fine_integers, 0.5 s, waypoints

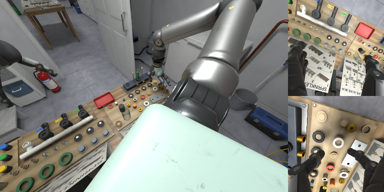R 322 -571 86, 0 0 -100, -100 0 0, 51, tips 0 -35 145, 23 103 129, 0 33 147, -23 103 129. L 556 -67 363, 0 0 -100, 0 -100 0, 126, tips 0 76 145, 23 -74 147, 0 -74 147, -23 -74 147. Camera 94 -66 623, 33 -52 -79, -84 -54 0
32198,-57124,8627,-22205,22207,-51,5052,0,-3500,14528,2303,10256,12911,0,3322,14683,-2303,10256,12911,55562,-6691,36312,-31397,4,45,12610,0,7575,14485,2303,-7409,14653,0,-7409,14653,-2303,-7409,14653

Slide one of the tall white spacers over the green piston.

31492,-56889,2996,-22216,22218,-27,5100,0,-3535,14531,2303,10234,12992,0,3351,14687,-2303,10234,12992,55624,-6741,36299,-31401,5,21,12610,0,7575,14485,2303,-7409,14653,0,-7409,14653,-2303,-7409,14653
